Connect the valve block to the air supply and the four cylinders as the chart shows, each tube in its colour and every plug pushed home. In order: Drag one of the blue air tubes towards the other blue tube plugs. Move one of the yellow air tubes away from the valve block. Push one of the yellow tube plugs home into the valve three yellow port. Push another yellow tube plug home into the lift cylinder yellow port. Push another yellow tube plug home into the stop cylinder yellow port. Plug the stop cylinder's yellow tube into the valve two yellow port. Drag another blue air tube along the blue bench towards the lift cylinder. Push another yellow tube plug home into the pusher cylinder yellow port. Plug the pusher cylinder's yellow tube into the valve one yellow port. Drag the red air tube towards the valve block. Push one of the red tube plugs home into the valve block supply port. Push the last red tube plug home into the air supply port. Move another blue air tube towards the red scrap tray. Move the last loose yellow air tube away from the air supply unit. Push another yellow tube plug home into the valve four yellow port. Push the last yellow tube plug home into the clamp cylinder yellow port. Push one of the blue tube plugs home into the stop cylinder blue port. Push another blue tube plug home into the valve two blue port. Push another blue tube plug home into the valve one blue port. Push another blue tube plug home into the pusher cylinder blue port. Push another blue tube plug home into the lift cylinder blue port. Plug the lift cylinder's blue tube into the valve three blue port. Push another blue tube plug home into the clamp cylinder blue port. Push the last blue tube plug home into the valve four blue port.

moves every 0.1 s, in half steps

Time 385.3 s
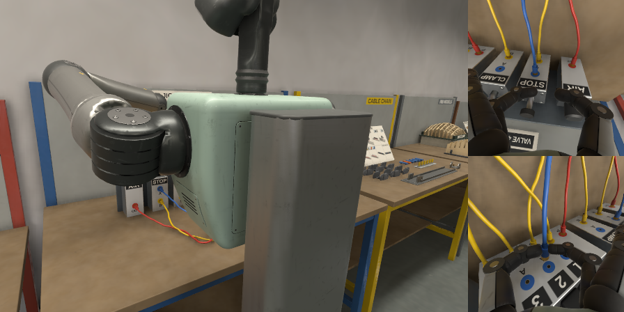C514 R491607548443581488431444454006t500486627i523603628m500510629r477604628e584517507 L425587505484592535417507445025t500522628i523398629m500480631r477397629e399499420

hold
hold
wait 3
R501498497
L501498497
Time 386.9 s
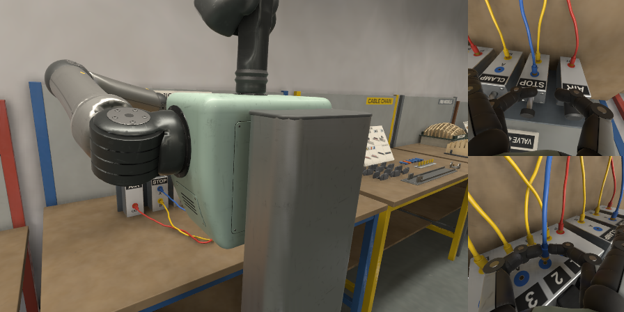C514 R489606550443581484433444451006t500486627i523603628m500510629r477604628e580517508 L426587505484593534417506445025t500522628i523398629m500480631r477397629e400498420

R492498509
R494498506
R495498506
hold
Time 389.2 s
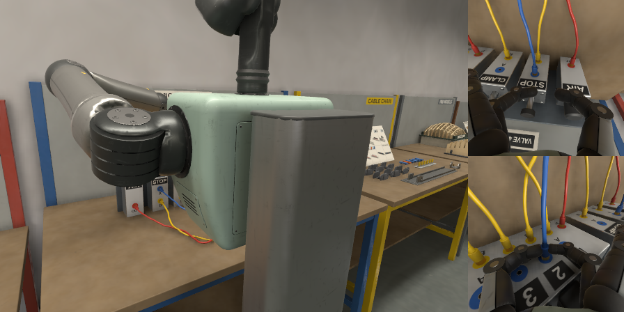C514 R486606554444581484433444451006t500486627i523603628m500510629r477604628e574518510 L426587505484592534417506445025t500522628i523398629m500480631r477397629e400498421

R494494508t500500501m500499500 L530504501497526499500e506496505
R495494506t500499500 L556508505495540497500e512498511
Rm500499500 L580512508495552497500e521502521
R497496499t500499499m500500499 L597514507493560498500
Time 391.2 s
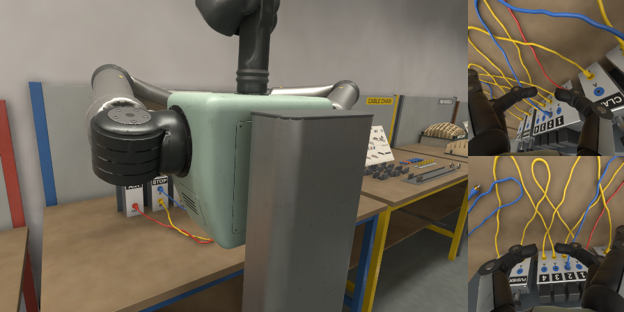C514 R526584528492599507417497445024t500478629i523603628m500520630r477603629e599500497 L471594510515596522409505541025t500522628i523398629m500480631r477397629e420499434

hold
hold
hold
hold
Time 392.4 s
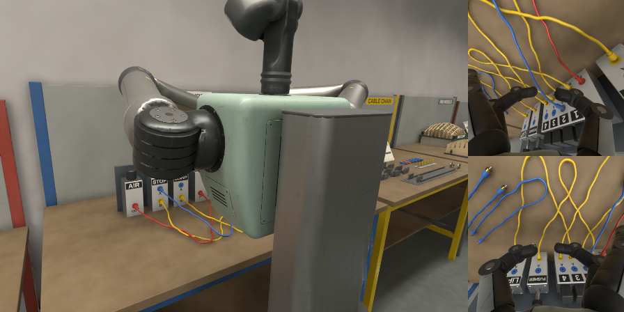C514 R543584538495600508417500445024t500478629i523603628m500520630r477603629e612499506 L486594520515596522409505541025t500522628i523398629m500480631r477397629e434499444

B501455500
B501451500
B501446500
B501444500
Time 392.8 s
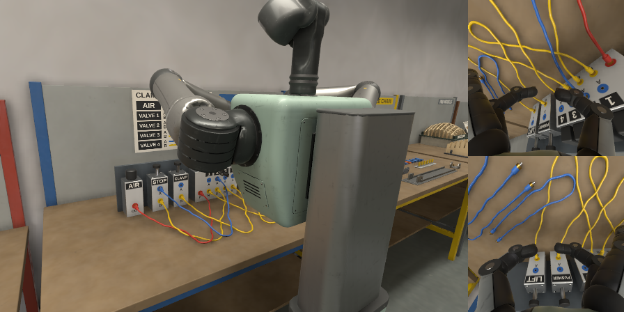C514 R561584551495600508417500445024t500478629i523603628m500520630r477603629e630499519 L505594533515596522409505541025t500522628i523398629m500480631r477397629e451499456

B501441500
B501439500
B501436500
B501437500
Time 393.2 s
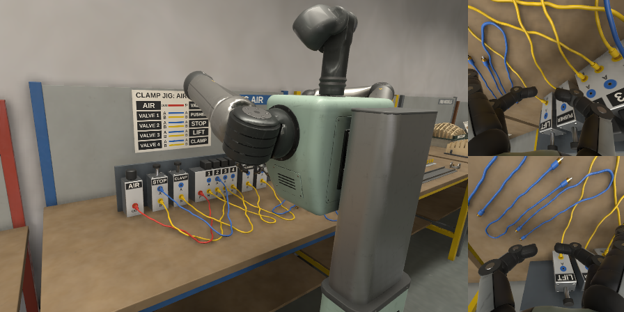C514 R584584566495600508417500445024t500478629i523603628m500520630r477603629e652499534 L527594549515596522409505541025t500522628i523398629m500480631r477397629e473499471

B501437499
B501436500
B501437500
R499496496 B501438500
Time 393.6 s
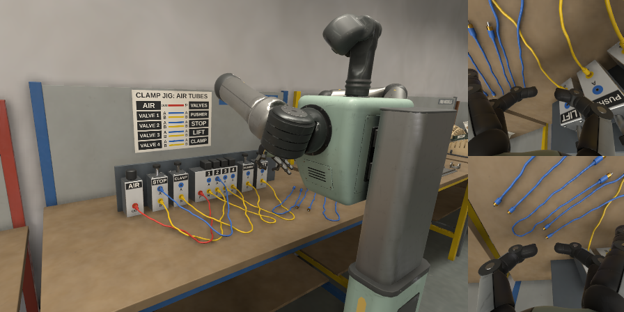C514 R607584582495600508416500445024t500478629i523603628m500520630r477603629e675499550 L550594564515596522409505541025t500522628i523398629m500480631r477397629e496499487

B501439500
B501441500
B501446500
B501448500
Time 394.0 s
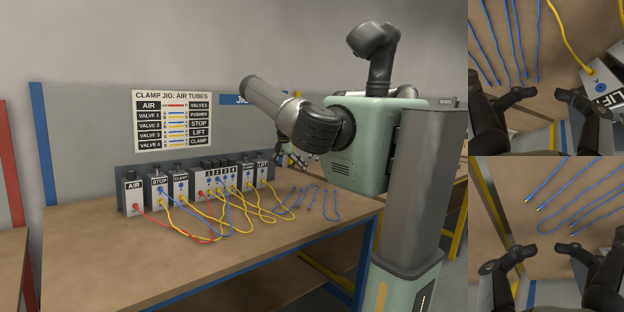C514 R625583594495600508416500445024t500478629i523603628m500520630r477603629e696499564 L569594577515596522409505541025t500522628i523398629m500480631r477397629e517499502

B501452500
B501457499
B501462500
R499498496 B501467500
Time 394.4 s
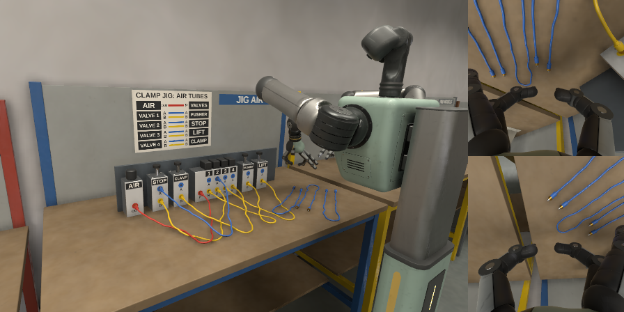C514 R643584607495600508417500445024t500478629i523603628m500520630r477603629e711499575 L586594589515596522409505541025t500522628i523398629m500480631r477397629e533499513

B500471500
B500477500
B500482500
B500488500
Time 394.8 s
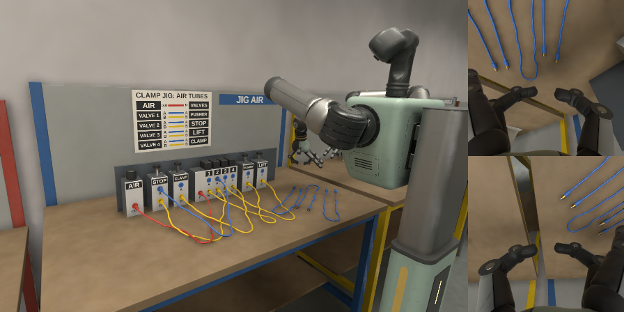C514 R650583612495600508416500445024t500478629i523603628m500520630r477603629e720499581 L594594594515596522409505541025t500522628i523398629m500480631r477397629e542499519

hold
hold
hold
hold
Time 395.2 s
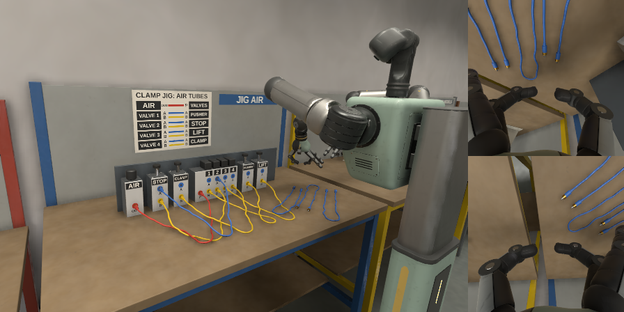C514 R650583612495600508417500445024t500478629i523603628m500520630r477603629e721499582 L593594594515596522409505541025t500522628i523398629m500480631r477397629e543499519

hold
L504498499
hold
hold
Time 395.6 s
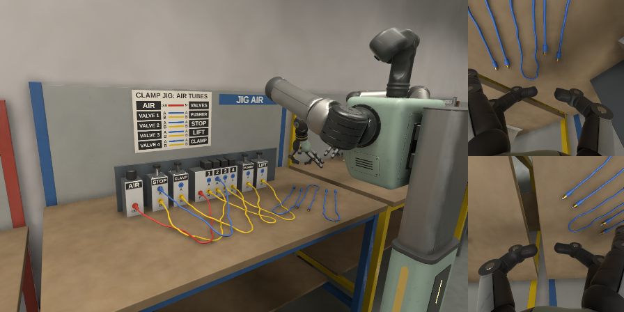C514 R651584612495600508416500445024t500478629i523603628m500520630r477603629e722499582 L594594595515596522409505541025t500522628i523398629m500480631r477397629e543499520

hold
R499498496 L492512502
L488530510
L482546516
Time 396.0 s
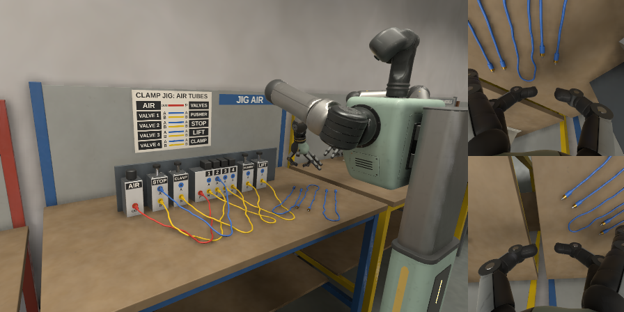C514 R651584612495600508417500445024t500478629i523603628m500520630r477603629e721499582 L592598596515596522409505541025t500522628i523398629m500480631r477397629e543501520

L478554517
L481556512
L489548506
L496538499
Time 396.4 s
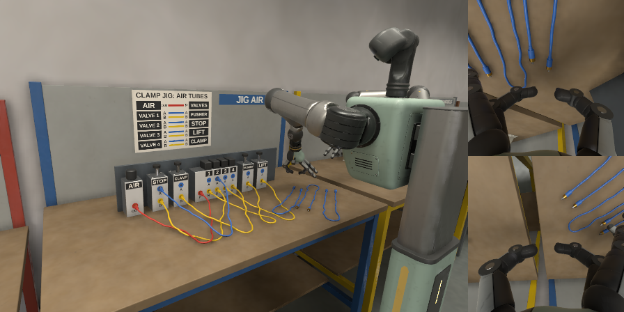C514 R651584612495600508416500445024t500478629i523603628m500520630r477603629e721499582 L589609599515596521409505541025t500522628i523398629m500480631r477397629e544509523

L499526498
L501514496
hold
hold
hold
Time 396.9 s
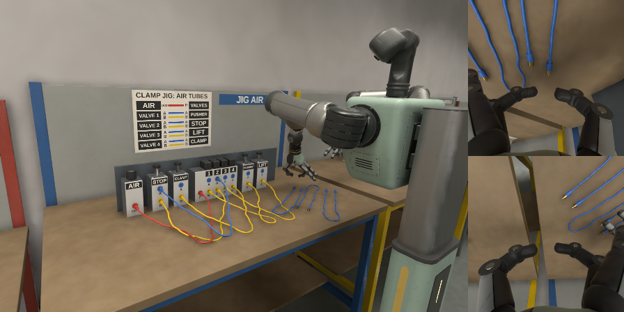C514 R651584612495600508416500445024t500478629i523603628m500520630r477603629e722499582 L589613599515596522409505541025t500522628i523398629m500480631r477397629e544512523

hold
L497510497499500498500
L494526495499500496500
L492538494496498495500
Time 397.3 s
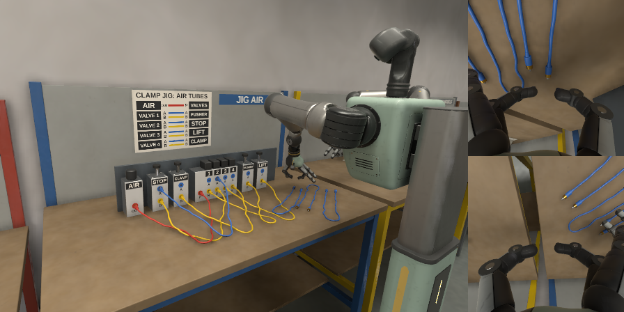C514 R651584612495600508416500445024t500478629i523603628m500520630r477603629e721499582 L588617599517596521409507541025t500522628i523398629m500480631r477397629e543514523

L492542494496498495500
L494544495498498494500
L497540497e504530505
L499534496e510522505
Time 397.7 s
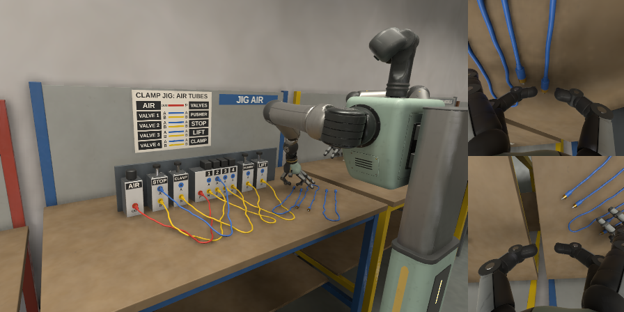C514 R651584612495600508416500445024t500478629i523603628m500520630r477603629e722499582 L587626599520596519409511540025t500522628i523398629m500480631r477397629e543521524

L501526496e509520503
L499520496e508516504
L497514499
hold
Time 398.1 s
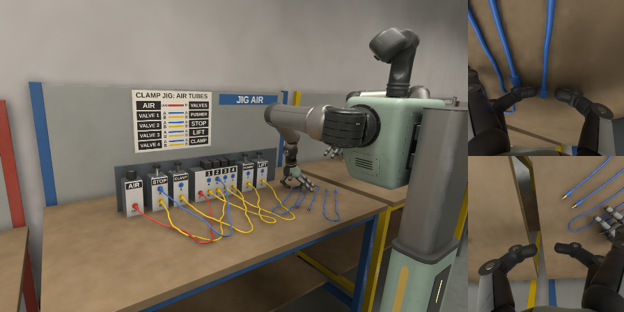C514 R651583612495600508416500445024t500478629i523603628m500520630r477603629e722499582 L587630599520596520409511540024t500522628i523398629m500480630r477397629e544523524

L501504496
Lt500500501m500501500
hold
hold
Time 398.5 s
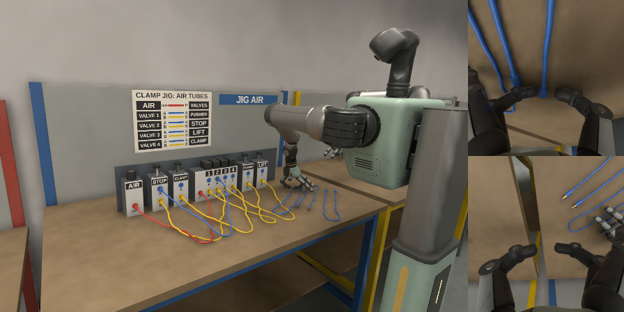C514 R651584612495600508416500445024t500478629i523603628m500520630r477603629e721499582 L587630599520596520409511540024t500522629i523398629m500480630r477397629e544524524

hold
Lt500500501
Lt500499500m500502500
L500506494502500506500t500496500m500505500
L500506494506500511500
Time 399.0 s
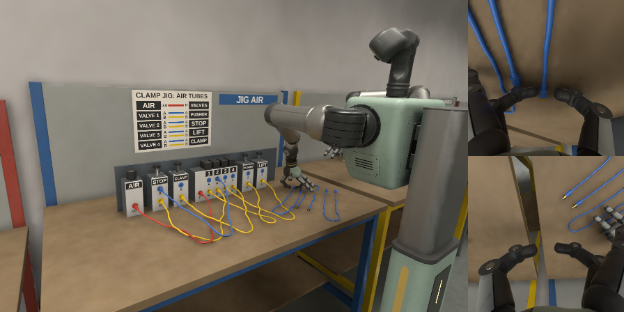C514 R651584612495600508416500445024t500478629i523603628m500520630r477603629e721499582 L587630599518596521409508540021t500520629i523398629m500481630r477397629e544523524

Lt500496500
L500510494t500497500m500504500
Lt500497500m500503501
Lt500497500m500503501
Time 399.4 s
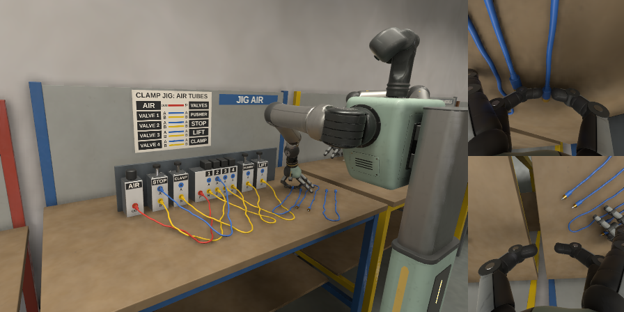C514 R651584612495600508416500445024t500478629i523603628m500520630r477603629e721499582 L587630599516596522408506540011t500517629i523398629m500487629r477397629e545523524

Lt500496500m500502502
Lm500498501
Lt500499499i500501501m500505497r500501501
Lt500492495i500505504m500517489r500504503
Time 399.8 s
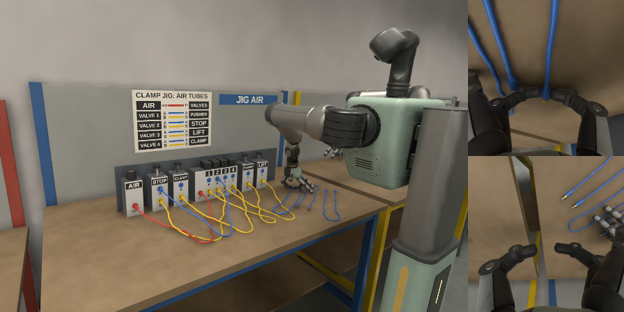C514 R651584612495600508416500445024t500478629i523603628m500520630r477603629e721499582 L587630599515596522408505540010t500515628i523398629m500487630r477397629e545523524

Lt500486490i500506505m500527480r500506505
Lt500484489i500506505m500527479r500506505
Lt500483489i500506505m500527480r500506505
Li500506505r500506505
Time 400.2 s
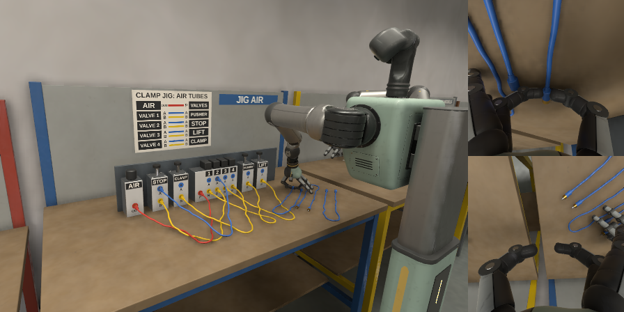C514 R651584612495600508416500445024t500478629i523603628m500520630r477603629e721499582 L587631598516596522408506540007t500514627i523400632m500490629r477405635e545523524

Li500506505r500507505
L499502496501500502500t500483489i500496496r500493494
Li500492493
Li500490490r500489491
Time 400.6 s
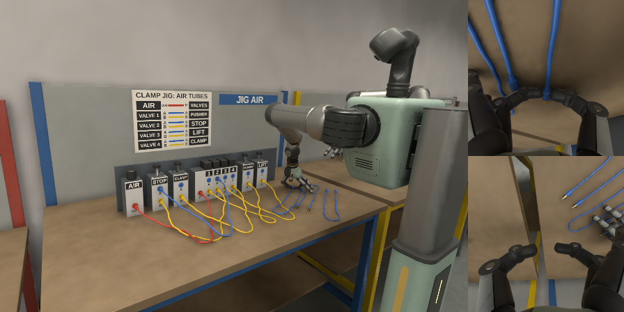C514 R651584612495600508416500445024t500478629i523603628m500520630r477603629e721499582 L587631598515596521408506540006t500514627i523397628m500489629r477401632e545523524

Lr500494494
Li500499500
Li500504504
hold
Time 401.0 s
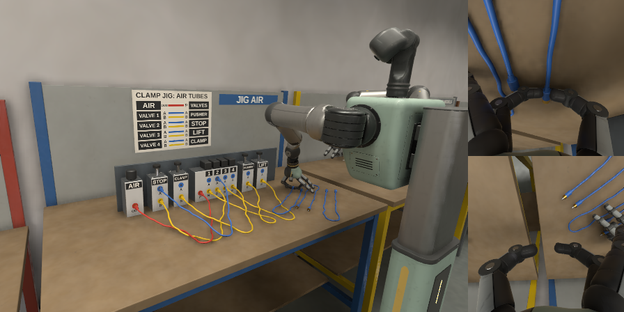C514 R651584612495600508416500445024t500478629i523603628m500520630r477603629e721499582 L587631598515596522408505540006t500514627i523395627m500489629r477397628e545523525

hold
hold
hold
L498482494500498500500
R497498497500502500500 L494460489499494498500
